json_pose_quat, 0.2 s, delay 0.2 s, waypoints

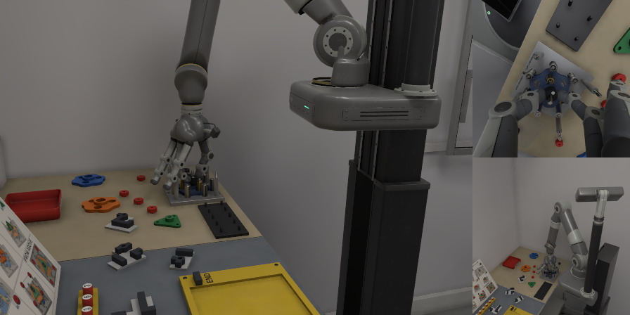R 416 -143 63, 0 0 -100, 81 59 0, 20, tips 0 -23 175, 30 112 168, 0 20 178, -30 109 169. Base. Camera 500 1081 467, -16 -95 -28, -99 16 2
{"arm": {"position": [0.416, -0.143, 0.063], "rotation": [0.001, -0.455, -0.891, 0.001], "gripper": 0.020, "thumb": [0.000, -0.023, 0.175], "index": [0.030, 0.112, 0.168], "middle": [0.000, 0.020, 0.178], "ring": [-0.030, 0.109, 0.169]}, "base": [0.000, 0.000, 0.000]}

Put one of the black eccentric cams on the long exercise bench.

{"arm": {"position": [0.416, -0.143, 0.107], "rotation": [0.001, -0.455, -0.890, 0.001], "gripper": 0.005, "thumb": [0.000, -0.011, 0.171], "index": [0.030, 0.105, 0.171], "middle": [0.000, 0.002, 0.171], "ring": [-0.030, 0.103, 0.173]}}
